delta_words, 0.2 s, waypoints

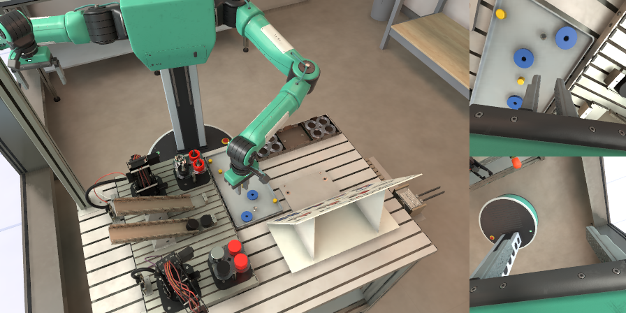R -644 757 922, -1 100 1, -98 -1 -21, 110. L 9 1023 669, 0 100 1, -77 0 -64, 22. Base. Camera 1926, -1 78 62, 100 1 0

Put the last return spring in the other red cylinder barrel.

R right 0 L right 32 down 31 near 20 ccw 2 B500500500
